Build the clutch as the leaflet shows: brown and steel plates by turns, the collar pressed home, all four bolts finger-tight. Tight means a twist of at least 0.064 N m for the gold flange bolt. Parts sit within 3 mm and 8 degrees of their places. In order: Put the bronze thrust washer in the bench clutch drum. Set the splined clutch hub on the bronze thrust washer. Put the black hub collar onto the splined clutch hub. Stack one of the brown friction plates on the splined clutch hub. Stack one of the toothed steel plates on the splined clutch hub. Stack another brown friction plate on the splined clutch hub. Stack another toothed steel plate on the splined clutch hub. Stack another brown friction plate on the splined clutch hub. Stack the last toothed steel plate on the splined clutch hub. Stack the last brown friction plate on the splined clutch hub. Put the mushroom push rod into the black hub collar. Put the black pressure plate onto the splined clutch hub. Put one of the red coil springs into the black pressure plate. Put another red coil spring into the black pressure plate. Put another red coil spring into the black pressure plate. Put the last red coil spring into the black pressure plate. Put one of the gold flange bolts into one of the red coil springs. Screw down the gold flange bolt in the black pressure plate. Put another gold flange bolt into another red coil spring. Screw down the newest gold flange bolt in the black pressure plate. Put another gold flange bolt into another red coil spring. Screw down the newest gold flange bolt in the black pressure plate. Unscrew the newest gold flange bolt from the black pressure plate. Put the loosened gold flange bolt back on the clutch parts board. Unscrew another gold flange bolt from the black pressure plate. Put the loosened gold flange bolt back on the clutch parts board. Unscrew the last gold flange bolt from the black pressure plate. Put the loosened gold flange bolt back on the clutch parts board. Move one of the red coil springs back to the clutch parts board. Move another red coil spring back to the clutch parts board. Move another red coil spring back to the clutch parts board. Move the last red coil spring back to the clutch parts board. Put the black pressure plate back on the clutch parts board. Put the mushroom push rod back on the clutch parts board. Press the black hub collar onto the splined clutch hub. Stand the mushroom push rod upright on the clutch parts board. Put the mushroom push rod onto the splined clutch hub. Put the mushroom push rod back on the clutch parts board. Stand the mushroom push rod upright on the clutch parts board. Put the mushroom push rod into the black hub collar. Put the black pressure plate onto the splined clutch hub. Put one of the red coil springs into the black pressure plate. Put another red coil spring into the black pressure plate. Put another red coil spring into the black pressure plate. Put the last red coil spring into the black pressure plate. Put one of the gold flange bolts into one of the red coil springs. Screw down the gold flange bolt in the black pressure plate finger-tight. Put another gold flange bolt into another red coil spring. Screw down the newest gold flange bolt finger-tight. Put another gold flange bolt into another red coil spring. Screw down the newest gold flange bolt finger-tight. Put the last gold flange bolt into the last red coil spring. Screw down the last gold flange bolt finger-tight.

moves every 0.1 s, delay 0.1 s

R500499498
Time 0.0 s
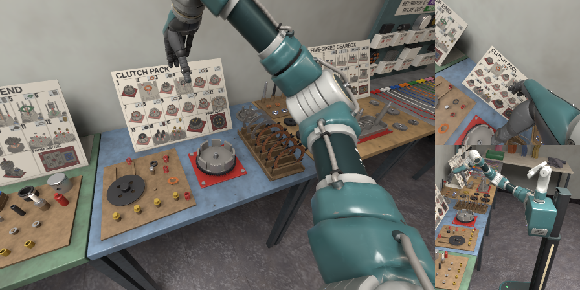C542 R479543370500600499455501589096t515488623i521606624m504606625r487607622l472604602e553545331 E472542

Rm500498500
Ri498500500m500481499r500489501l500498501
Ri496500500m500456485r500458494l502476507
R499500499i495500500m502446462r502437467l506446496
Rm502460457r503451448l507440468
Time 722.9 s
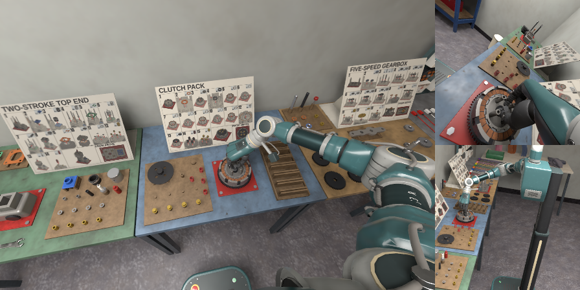C553 R521660343499600499401499483002t515534624i516559625m507544565r490541558l479540553e597587294 E489553

hold
hold
hold
R499494499
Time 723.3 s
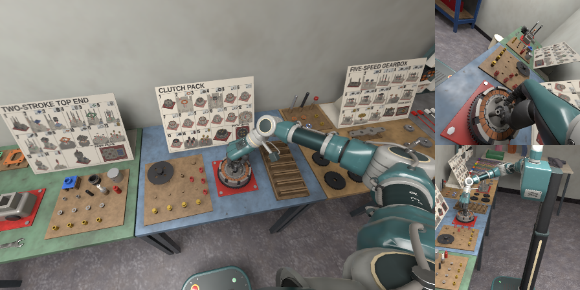C553 R521660343499600499401499483002t515534624i516559625m507544565r490541558l479540553e597586294 E489553

R498490499
R499492499
R499497499
hold
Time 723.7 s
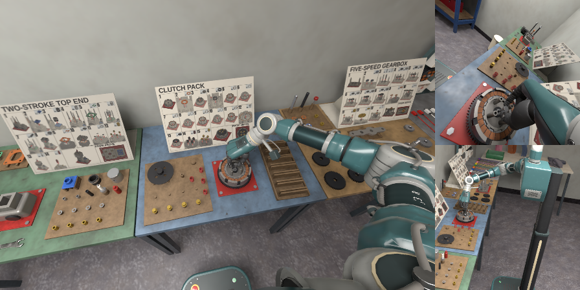C553 R521658344499600499401499483002t515534624i516559625m507544565r490541558l479540553e597585294 E489553

hold
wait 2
R499501499501501499500
R499504499501501498500
R499505498
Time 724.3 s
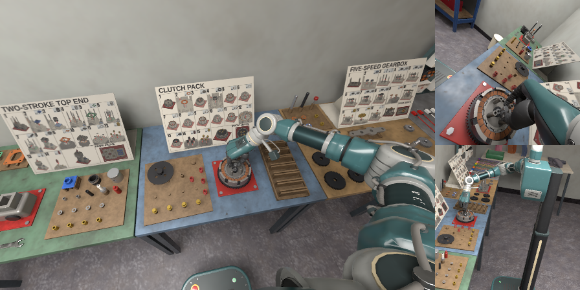C553 R521658344500600500401500484002t515534624i516559625m507544565r490541558l479540553e597586294 E489553

R499505498
R499505498
R499505499
R499504499
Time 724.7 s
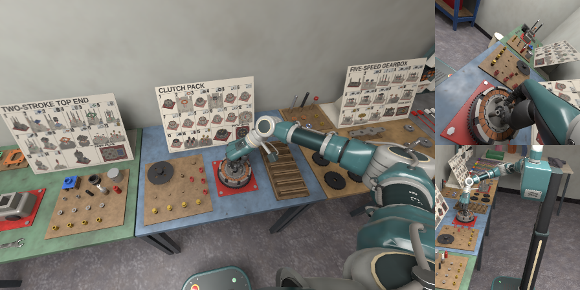C553 R521661344501600500401501484002t515534624i516559625m507544565r490541558l479540553e596587294 E489553

R499505499
R499499498
hold
hold
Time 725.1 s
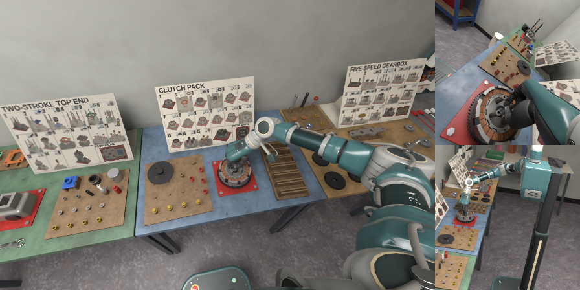C553 R521661344501600500401501484002t515534624i516558625m507544565r490541558l479540553e596587294 E489553

hold
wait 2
R500496499500499499500t500502500i500496499m500500501
R500493499m500500502r500500501
R499491499l500500501
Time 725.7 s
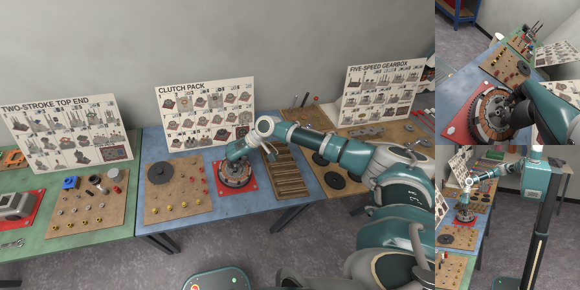C553 R521660343501600500401501483003t515533624i516558625m507544566r490541559l479540553e596586295 E489553

R499491499t501504499m500500502
hold
hold
hold
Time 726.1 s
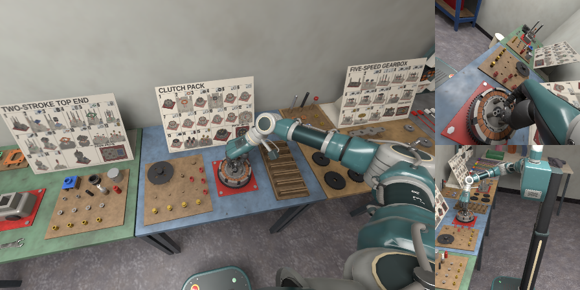C553 R521658344501600500401501483002t516534624i516558625m507544568r490541559l478540554e597585295 E489553

R499500499500500499500
R498502499499500497500
R498504499499500496500
R498505498499500497500
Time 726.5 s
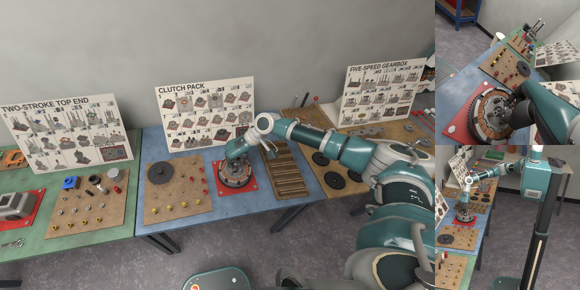C553 R521658344504600499401504483002t516534624i516558625m507544568r490541560l478540554e596585295 E489553

R499505498500500498500
R499505499
R499505499
R499505499
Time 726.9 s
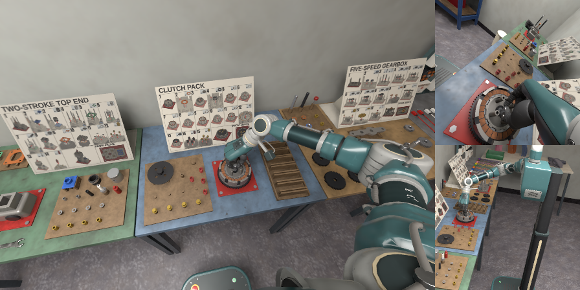C553 R521661343507600499402506483002t516534624i516558625m507544568r490541560l478540554e595587296 E489553

R499505499
R499499499
Rt499503499r500500501
R500497499t499501500
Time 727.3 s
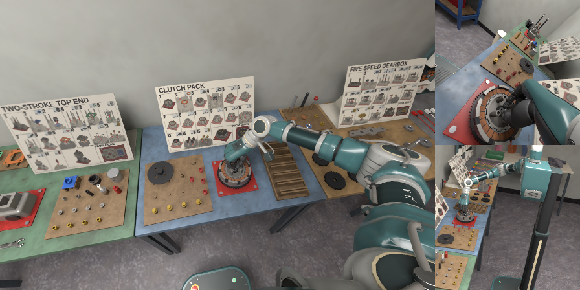C553 R521662343506600499402506483000t516537623i516555624m507544568r490541560l478540554e594587296 E489553

R500499498
Ri500499500
Rt500501500
Ri500499500
Rt500501500i500499500
R499498499t500502501i500499501m499500507r500499506l501499505
R499495499i500499501
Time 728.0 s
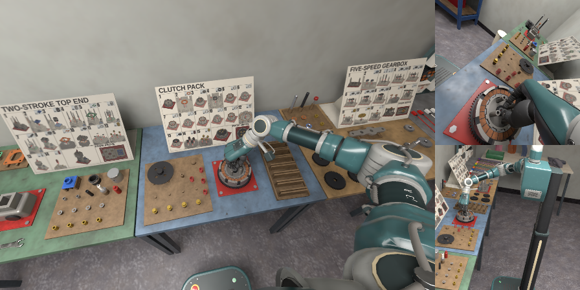C553 R521661343506600499402506483000t515538623i516554625m507544568r490541561l478540555e595587296 E489553

R500492499t500503501i500498501
R500491499t500504500i501497500m500500501
R499492499t500505498i501495498m500500499r500500499
Rt500508497i501491497m500500497r500500497l500500498
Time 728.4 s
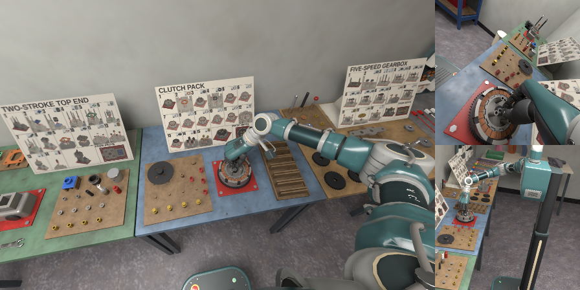C553 R521659343506600499402506483000t515540625i516553626m506544575r490540566l479539559e595586296 E489553

Rm500500497
Rm500500497r500500497l500500497
Rt501507498m500500497r500500497
R499500499501500501500m500500497r500500497l501501498
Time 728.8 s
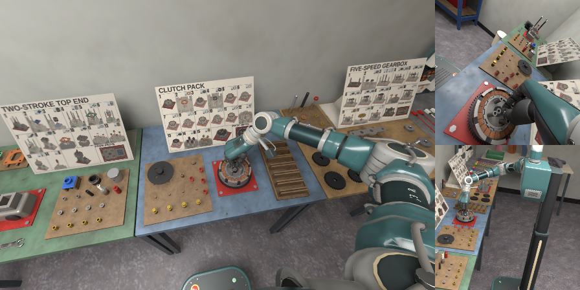C553 R521658343506600499402506483000t515541624i517551626m506544571r490540563l479539557e595585296 E489553

R499502499m500500497r500500497l501501498
R499504499m501500497r500501498l500501498
R498505499r499501498
R498505499m500501498l500501499
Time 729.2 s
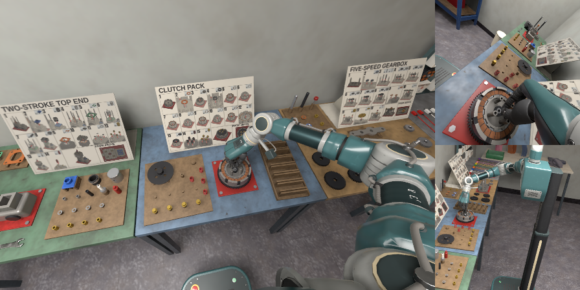C553 R521659344506600500402505483000t515541624i517551626m506544567r491541560l479540554e595586296 E489553

R499505498501500500500r500501499
R499505498r500501499l500500499
R500505499
R499505499
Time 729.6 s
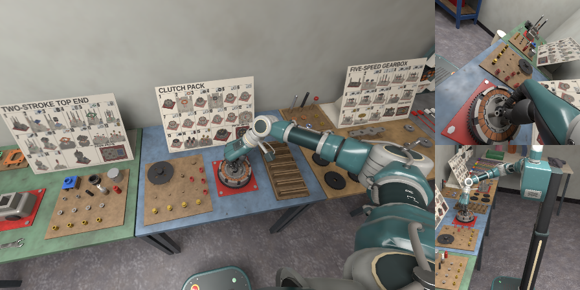C553 R520661344505600500402505483000t515541624i517551626m506545565r490542558l479541553e595587296 E489553

R499505499
R499505499
R499505499
R499504499
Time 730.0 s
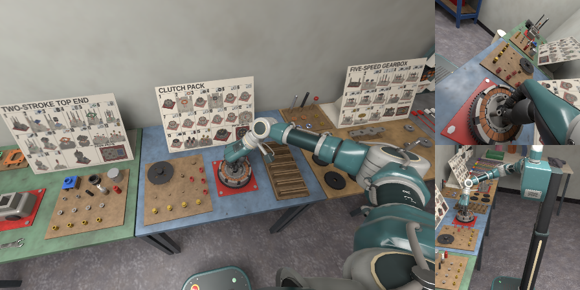C553 R521664344505600500402505483000t515541624i517551626m506545565r490542558l478541553e594588296 E489553

hold
R499499499
hold
hold
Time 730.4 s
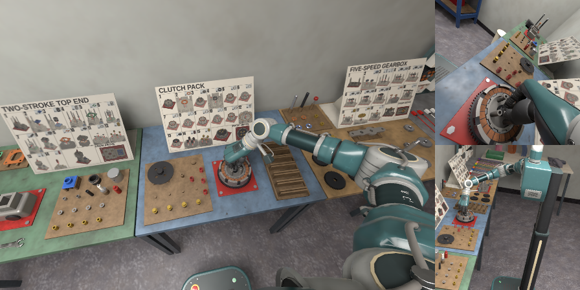C553 R520664344505600500402505483000t515541624i517551625m506545565r490542558l478541553e594589296 E489553

hold
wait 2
R500495499
R500490499
R499485499
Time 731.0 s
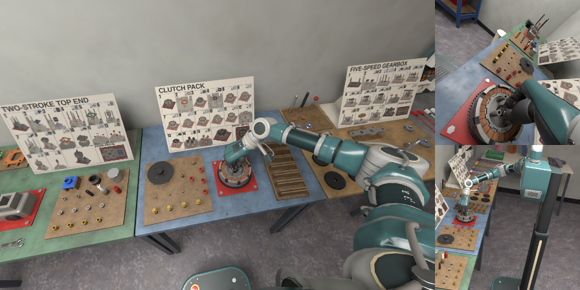C553 R521663344505600500402505483000t515541624i517551626m506545565r490542558l478541553e594588295 E489553

R499483498
R500480499
R500479499
R499485499
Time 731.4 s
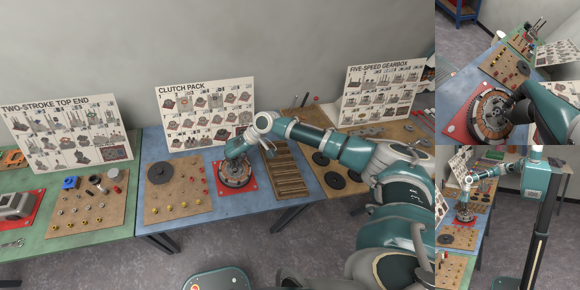C553 R521654344505600500402505483000t515541624i517551626m506545565r490542558l478541553e597585295 E489553

hold
hold
hold
R499500501500513501500t501506498i501495498m500499501r500500501l500500501
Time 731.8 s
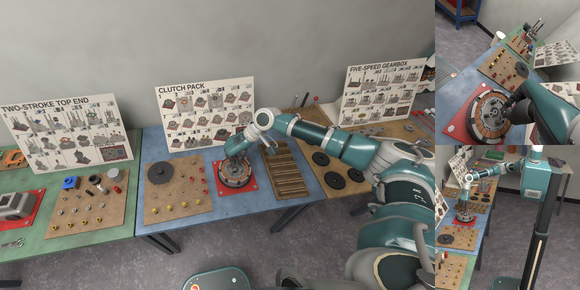C553 R521653344505600500402505483000t515541624i517551626m506545565r490542558l478541553e597584295 E489553

R499499503501526501500t501500499i500501499m500499504r500500502
R500499503501530501500t500493500i499508500m500500506r500498507l501498506
R499499503501530501500t500491500i499510500m500500506
R498499504501531501500m500500505e509495493
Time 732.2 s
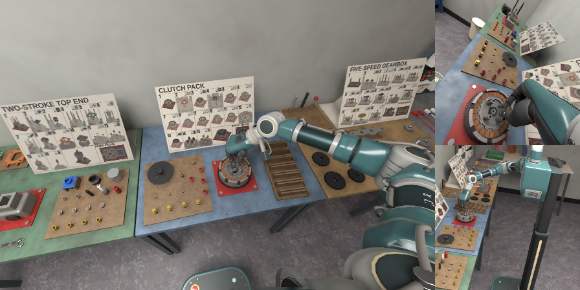C553 R520653346504600499403504524000t515535624i516557625m506544571r490540564l479539558e601583291 E489553

R498499504501531501500r500500502l500500502
R498499503501530501500
R499499503501530501500
R499499504501531501500
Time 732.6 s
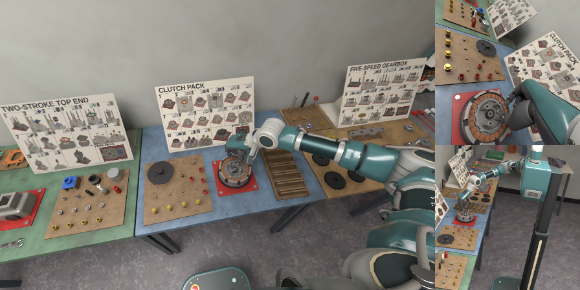C553 R520653348503600498423503564006t515532624i516562625m506544574r490540566l479539560e603583288 E489553

R499499504501531501500
R499500504502531501500
R499502504502531501500
R499507503501528501500
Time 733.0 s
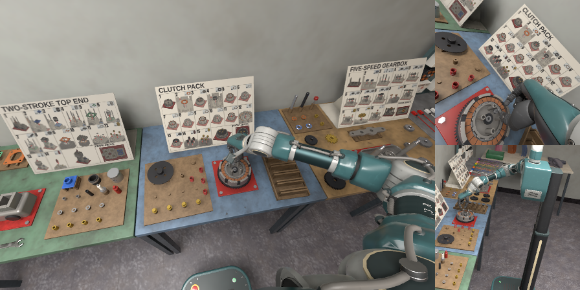C553 R520653350501600499455501589006t515532624i516562625m506544574r490540566l479539560e602588287 E489553

R499510503501524501500
R499507501501515500500
hold
R499500499
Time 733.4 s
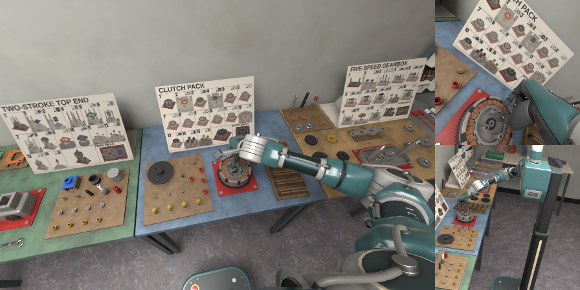C553 R520656351500600500482500598006t515532624i516562625m506544574r490540566l479539560e597596286 E489553

hold
R499500499
R499502499
R500504499
R500505498
